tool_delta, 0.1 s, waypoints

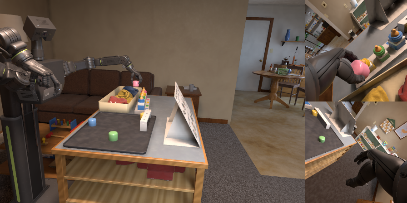R -376 187 730, 0 100 0, 98 0 18, 56, tips 13 5 105, 20 74 105, 5 74 105, -9 34 55, -18 33 50. L -122 323 1683, 0 100 0, -100 0 8, 41, tips 12 -11 105, 21 -64 105, 6 -65 105, -8 -36 47, -18 -35 43. Base. Camera 521, 1 27 96, 100 -4 0

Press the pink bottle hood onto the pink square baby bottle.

R499500501500501500501t499499500i500500500r500500500l501500499 L449470505500499467486t503474494i498512498m500513497r500502502l501501501 B500501500
